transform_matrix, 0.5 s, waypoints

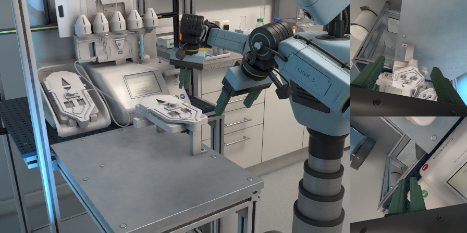R 290 -377 124, 7 -17 -98, 78 -60 16, 7. L 399 29 187, 0 -54 -84, 100 1 -1, 80. Camera 980 737 511, -47 -81 -36, -86 51 -3
right matrix: 0.616 0.785 0.071 0.290 0.783 -0.599 -0.170 -0.377 -0.091 0.161 -0.983 0.124; gripper: 0.007
left matrix: -0.014 1.000 0.002 0.399 0.841 0.013 -0.540 0.029 -0.540 -0.006 -0.842 0.187; gripper: 0.080

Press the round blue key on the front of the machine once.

right matrix: 0.322 0.947 0.010 0.243 0.910 -0.307 -0.277 -0.436 -0.259 0.098 -0.961 0.078; gripper: 0.000
left matrix: -0.016 1.000 0.004 0.399 0.847 0.016 -0.532 0.029 -0.532 -0.005 -0.847 0.187
